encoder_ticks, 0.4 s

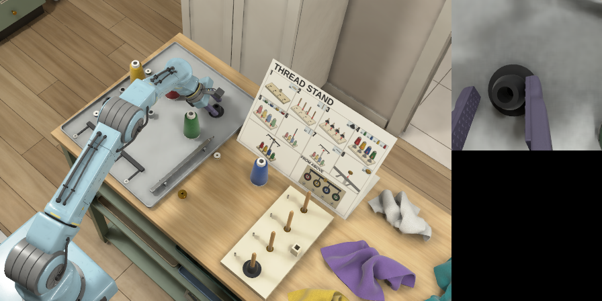R joints -12 66 6 56 -70 69 -97, 780 67 30, 31 -53 -79, -87 -50 0, 46. Torso joints 530. Base. Camera -21 -639 1464, 42 34 -84, 66 -75 2
1913,2804,2118,2680,1246,2829,949,46,530,0,0,2048

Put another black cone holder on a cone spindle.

1912,2811,2117,2676,1246,2826,952,46,530,0,0,2048
